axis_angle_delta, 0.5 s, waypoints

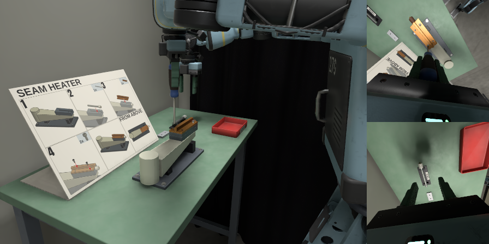R 578 -337 1010, -1 0 -100, -99 10 1, 52. L 501 -7 1106, 2 0 -100, -51 86 -1, 29. Base. Camera 206 681 1239, 34 -88 -33, -93 -36 1

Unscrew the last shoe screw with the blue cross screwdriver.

right position: 0.1 0.0 0.0
left position: -0.3 0.2 -0.4; rotation: -0.01 0.00 1.00 65.8; gripper: 0.0
base: 0.0 0.0 0.0
